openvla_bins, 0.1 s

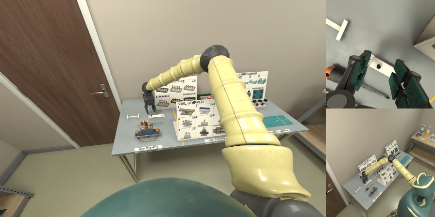R -114 13 971, 1 73 69, 92 -27 27, 48. Camera 750, 0 -73 -68

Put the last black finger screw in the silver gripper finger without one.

128 133 133 128 127 129 54
